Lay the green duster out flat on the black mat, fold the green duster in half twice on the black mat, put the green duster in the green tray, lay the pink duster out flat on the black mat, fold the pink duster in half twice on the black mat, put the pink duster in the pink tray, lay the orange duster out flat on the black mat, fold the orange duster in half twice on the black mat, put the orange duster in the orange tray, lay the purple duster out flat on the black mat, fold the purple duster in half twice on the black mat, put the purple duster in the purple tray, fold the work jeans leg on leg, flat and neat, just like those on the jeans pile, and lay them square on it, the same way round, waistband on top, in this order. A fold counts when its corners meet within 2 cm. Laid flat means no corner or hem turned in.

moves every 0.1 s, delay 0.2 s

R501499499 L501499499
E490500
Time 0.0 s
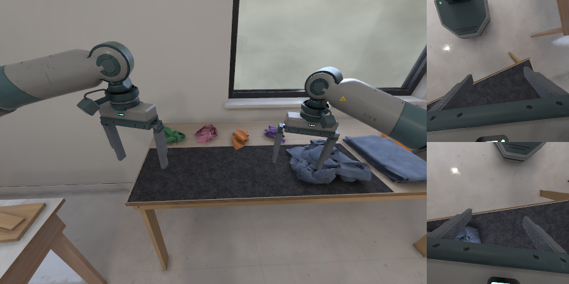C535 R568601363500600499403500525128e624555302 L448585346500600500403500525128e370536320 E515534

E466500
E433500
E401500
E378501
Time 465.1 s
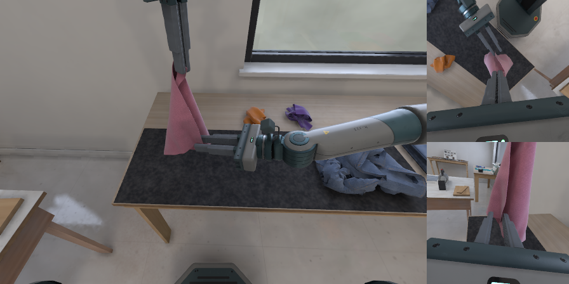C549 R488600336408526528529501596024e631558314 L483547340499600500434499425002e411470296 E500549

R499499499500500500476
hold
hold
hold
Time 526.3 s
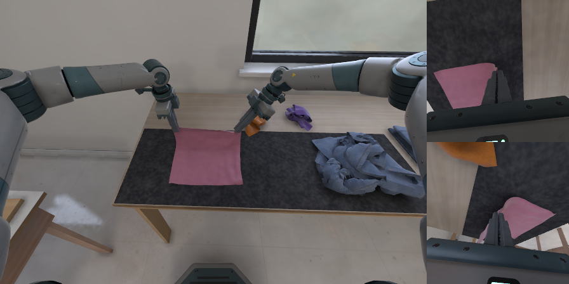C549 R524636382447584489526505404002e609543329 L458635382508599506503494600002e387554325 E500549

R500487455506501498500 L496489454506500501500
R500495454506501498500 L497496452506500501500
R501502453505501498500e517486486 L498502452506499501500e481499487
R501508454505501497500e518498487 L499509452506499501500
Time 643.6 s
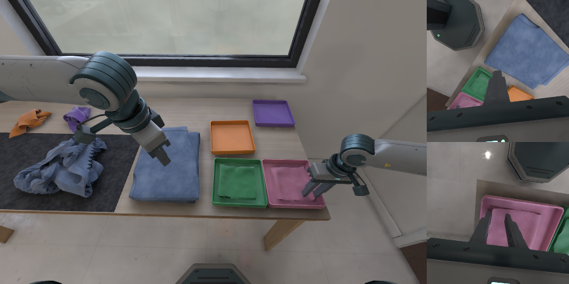C549 R590657323494600500400494502035e659561275 L466603320512598512430499572000e374543317 E500549

hold
hold
hold
hold
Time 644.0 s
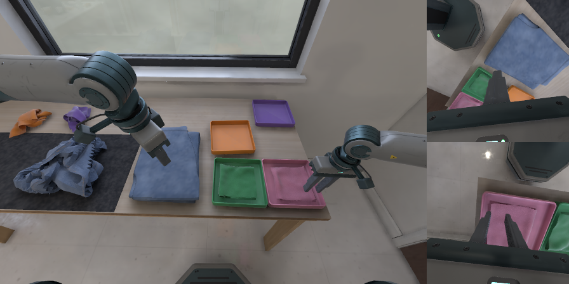C549 R590653325494600500400494502035e659558276 L466603320512598512430499572000e374543317 E500549

R501503496500500499473
R504507493500500498500
R506513490500500496500
R506517490500500496500
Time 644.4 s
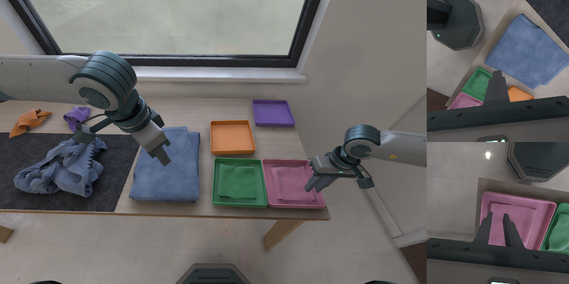C549 R590654324495600499400495502006e659559276 L466603320512598512430499572000e374543317 E500549

R504521491500500496500
R502523493
R501520496
R501516497
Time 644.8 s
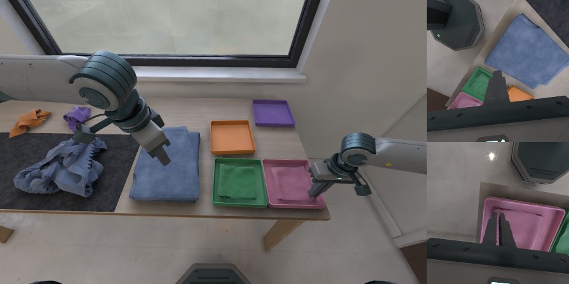C549 R592660321499600499400499502006e658561276 L466603320512598512430499572000e374543317 E500549

hold
hold
R500504499
hold
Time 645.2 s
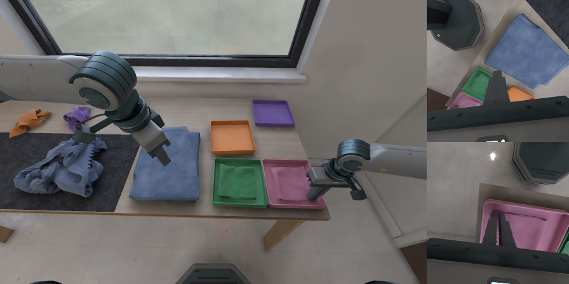C549 R592663321500600500400500502006e658563277 L466603320512598513430499572000e374543317 E500549

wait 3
R500499499
R500493499
R499485501
R498478503
R496474506
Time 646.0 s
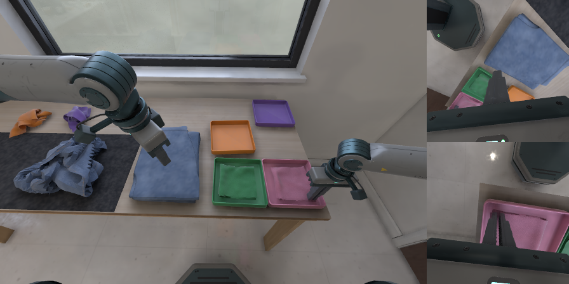C549 R592662321500600499400500502006e658562276 L466603320512598512430500572000e374543317 E500549

R495474509
R494479510
R495485509
R496491505
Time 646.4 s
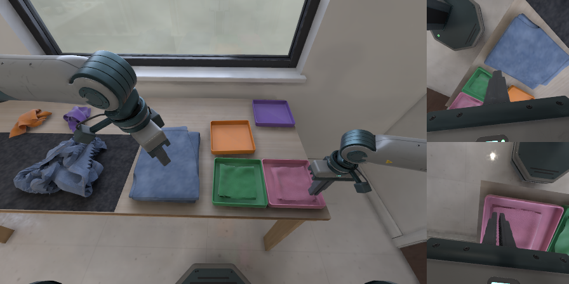C549 R591654324500600500400500502006e658560277 L466603320512598513430499572000e374543317 E500549

hold
hold
hold
hold
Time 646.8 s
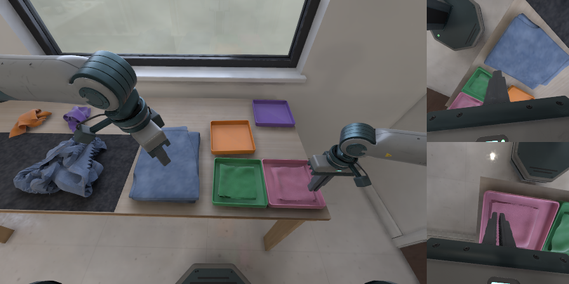C549 R590652325500600499400500502006e658559278 L466603320512598512430499572000e374543317 E500549

R499488500501503500524
R498475500502507500500
R495459501502511499500
R493447501503514499500e501480500
R492440501504517498500
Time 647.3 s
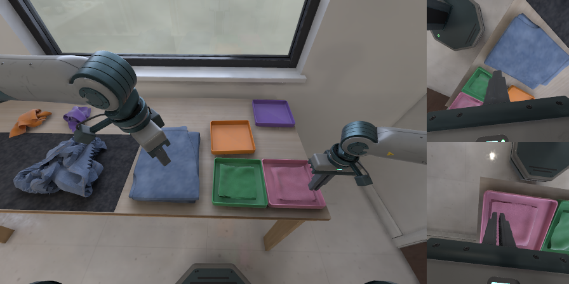C549 R590648325500600501400499506006e658557277 L466603320512598512430499572000e374543317 E500549

R491436502505519498500
R488434502506519498500
R486433501507519497500
R484434499507520497500
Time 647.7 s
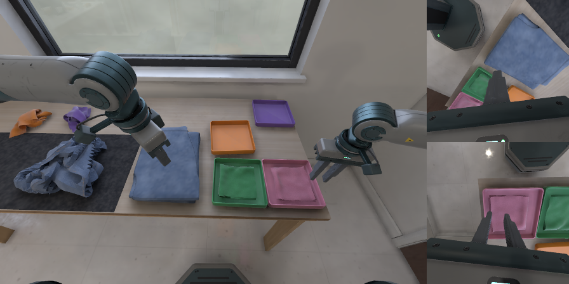C549 R588630327502600505403500524030e658551277 L466603320512598512430499572000e374543317 E500549

R484437497507519497500e489471519
R486447497505516498500
R489459497504512498500
R493475497
